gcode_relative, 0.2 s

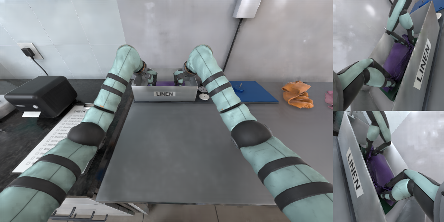R 727 -42 51, 5 3 -100, 87 48 6, 0, tips 13 30 106, 19 43 106, 4 43 106. L 727 84 51, 5 -3 -100, -88 48 -6, 0, tips 12 -33 106, 14 -45 106, 4 -44 106. Base. Head 1 27. Camera 234 2 352, 73 2 -69, 2 -100 -1

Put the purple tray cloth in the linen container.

T1 G91 G1 X0.0 Y0.0 Z0.0 A0.0 B0.0 C0.0 S0.0
